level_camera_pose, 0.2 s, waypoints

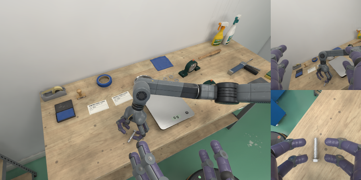R -22 787 363, -20 91 -36, -87 0 48, 42, tips 22 -31 156, 22 30 156, -22 30 156, -22 -30 156. L 89 326 108, -19 7 98, 93 35 16, 151, tips 22 88 176, 22 -88 176, -22 -88 176, -22 88 176. Camera 845, 0 76 65, 100 0 0
R494697341480591464413500548042t500500500i500500500m500500500r500500500 L522581277481507598593535516151t500500500i500500500m500500500r500500500

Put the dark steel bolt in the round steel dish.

R494702340480591465413500549030t500509500i500495500m500495500r500505500 L522582277
